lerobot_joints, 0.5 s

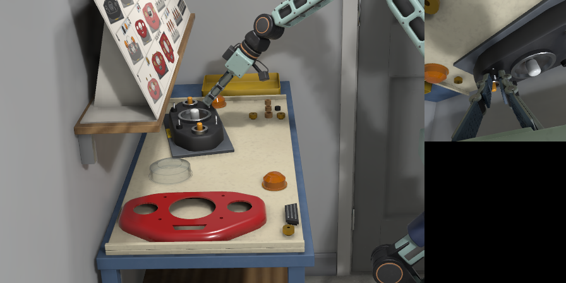R joints 29 31 6 94 22 18 -34, 681 -249 94, 63 -11 -77, 17 99 0, 16. Torso joints 230. Base. Camera 524 1719 809, 7 -91 -40, -100 -6 -5
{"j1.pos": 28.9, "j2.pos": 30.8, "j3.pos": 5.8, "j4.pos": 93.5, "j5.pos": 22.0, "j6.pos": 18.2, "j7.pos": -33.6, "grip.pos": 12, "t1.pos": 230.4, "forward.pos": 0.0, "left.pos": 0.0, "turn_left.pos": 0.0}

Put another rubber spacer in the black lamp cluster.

{"j1.pos": 29.5, "j2.pos": 31.3, "j3.pos": 6.5, "j4.pos": 94.0, "j5.pos": 22.3, "j6.pos": 17.2, "j7.pos": -34.3, "grip.pos": 23, "t1.pos": 230.4, "forward.pos": 0.0, "left.pos": 0.0, "turn_left.pos": 0.0}
